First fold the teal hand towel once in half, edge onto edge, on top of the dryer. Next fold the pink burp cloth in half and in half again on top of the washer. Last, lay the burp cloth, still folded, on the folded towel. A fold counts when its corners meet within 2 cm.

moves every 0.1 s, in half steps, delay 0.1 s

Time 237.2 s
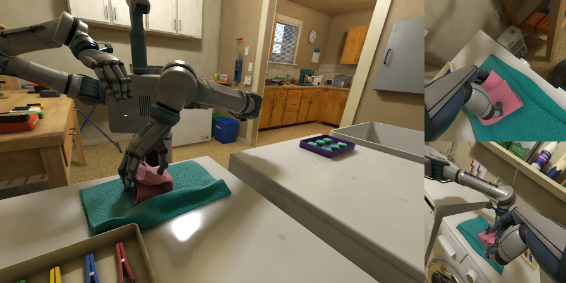C520 R441521383528596494578474443037t515522622i521573623m504573623r487574620l472575608e324500416 L469560351518598510587480546063t512469620i522392617m504390622r487389617l471396597e535529419

hold
L500500500
hold
hold
L498496499502500493500
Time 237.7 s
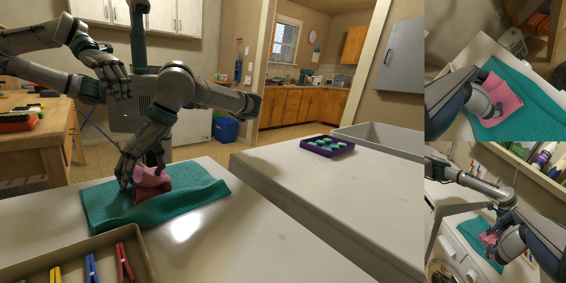C520 R441521383528596494578474443037t515522622i521573623m504573623r487574620l472575608e324500416 L468560350517598510587480546064t512470621i522392617m504390622r487389617l471396597e534529418

L495490497503500489500e483496480
L484490492502500491500e478494477
L476496485e478496477
L468498481500500500500
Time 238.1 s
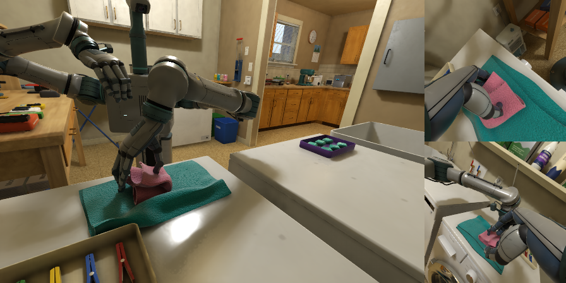C520 R441521383528596494578474443037t515522622i521573623m504573623r487574620l472575608e324500416 L466558349522597511586475545064t512470621i522392617m504390622r487389617l471396597e531528415

L468500481499500502500
L479500489
L493500496499500502500
hold
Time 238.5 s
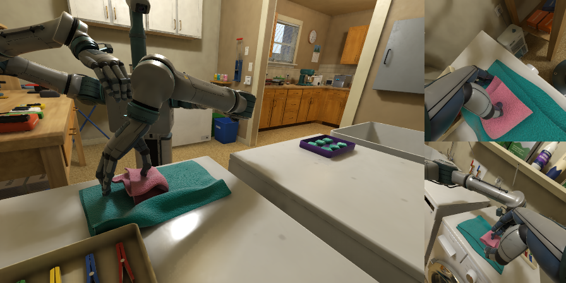C520 R441521383528596494578474443037t515522622i521573623m504573623r487574620l472575608e324500416 L460558346522597511586475545064t512470621i522392617m504390622r487389617l471396597e527527411

hold
hold
hold
hold
R482522478496508499500
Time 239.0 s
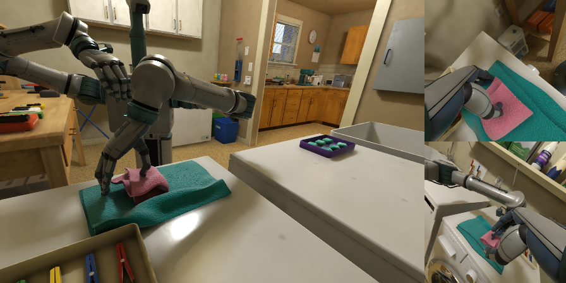C520 R441521383528596494578474443037t515522622i521573623m504573623r487574620l472575608e324500416 L460558346521597511586476545064t512470621i522392617m504390622r487389617l471396597e527527411

R464544455489516497500
R453554446486518495500 L498500499
R453554446486518495500
R455554445487518497500
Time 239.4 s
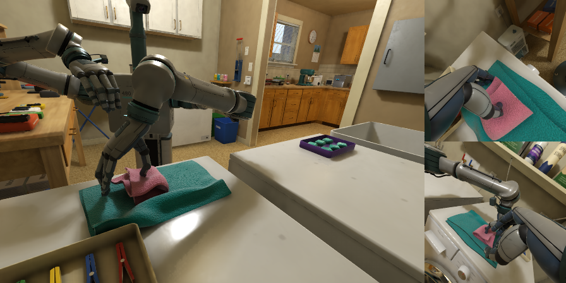C520 R436527377529595487573470439037t515522622i521573623m504573623r487574620l473575608e319504419 L461558346521597511586476545064t512470621i522392617m504390622r487389617l471396597e527527411

R456554447487518497500
R456554447487518497500
R456552447486518495500
R456552447486518495500
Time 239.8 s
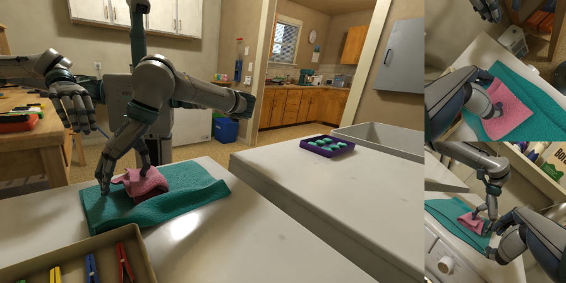C520 R426538365529592475563461433036t515522622i521573623m504573623r487574620l473575608e314512423 L460558346521597511586477545064t512470621i522392617m504390622r487389617l471396597e527527411

R459552451489518497500
R476530469493512498500
R491510490
hold
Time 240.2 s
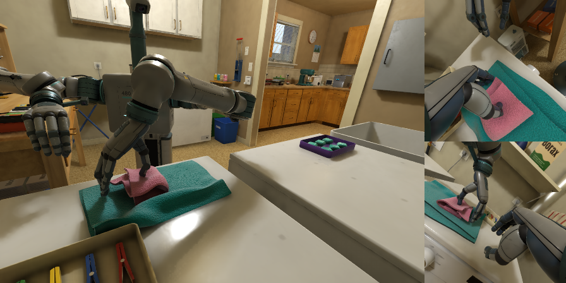C520 R417549353529588463553453429036t515522622i521573623m504573623r487574620l472575608e311518425 L460558345521597511586476545064t512470621i522392617m504390622r487389617l471396597e527527411

hold
hold
L500500500i499510504m500509501
Li499516505m500518503
Li500516505m500518503
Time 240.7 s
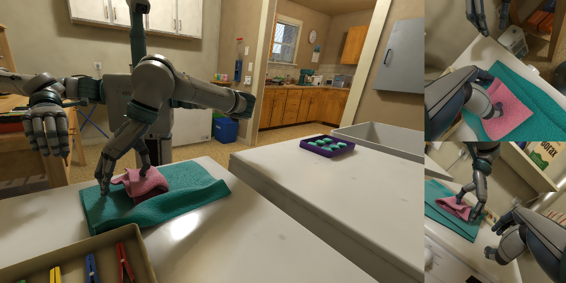C520 R417549353528588462552453429036t515522622i521573623m504573623r487574620l472575608e311518426 L460558345521597511586476545063t512470621i522394618m504392622r487389617l471396597e527527411

Li500514503m500517501
Lm500512499
Lm500509499
Lm500506498
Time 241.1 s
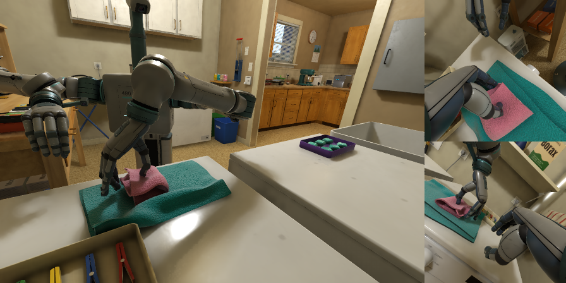C520 R417549353528588462552453429036t515522622i521573623m504573623r487574620l473575608e311518426 L460558346521597511586476545044t512470621i521411623m504412625r487389617l471396597e527527411

hold
hold
hold
L498498499507500488500
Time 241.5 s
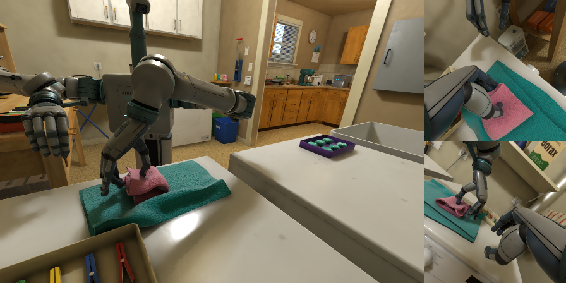C520 R417549353528588462552453429036t515522622i521573623m504573623r487574620l473575608e311518426 L460558346521597511586476545039t512470621i521414623m504420623r487389617l471396597e527527411

L495496497514500474500
L493496496515500469500
L495496497514500472500
L500496498508500482500e468484481
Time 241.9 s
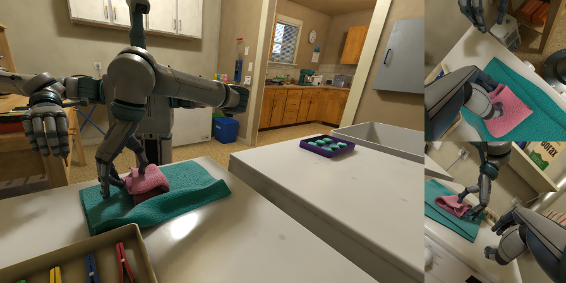C520 R417549353528588462552453429036t515522622i521573623m504573623r487574620l473575608e311518426 L460557345537591520580458542039t512470621i521414623m504420622r487389617l471396597e520522406

R502500500
hold
hold
hold
L492498494499500504500
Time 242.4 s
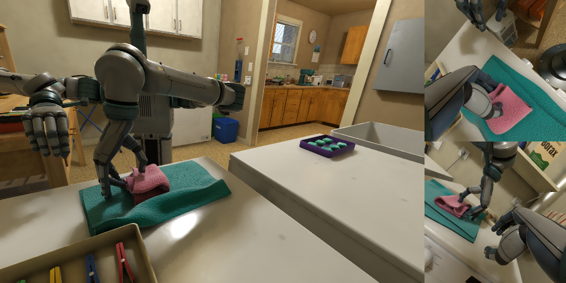C520 R417549353528588462552453429036t515522622i521573623m504573623r487574620l472575608e311518425 L460557345542588522578453541038t512470621i521414623m504420622r487389617l471396597e516520404

L485498489496500507500
L479498483494500510500
L475496482495500512500
L473492482495500514500
